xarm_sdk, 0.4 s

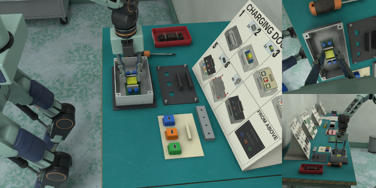R 461 -30 43, 6 1 -100, 100 1 6, 33. Base. Camera 435 -707 687, 6 67 -74, 100 -8 0
arm.set_servo_cartesian([460.6, -30.0, 42.7, 176.4, -0.4, 90.6])
arm.set_gripper_position(203)
base.move(0.0, 0.0, 0.0)

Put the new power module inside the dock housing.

arm.set_servo_cartesian([463.0, -28.7, 38.7, 179.9, 0.4, 90.6])
arm.set_gripper_position(0)
base.move(0.1, 0.0, 0.0)
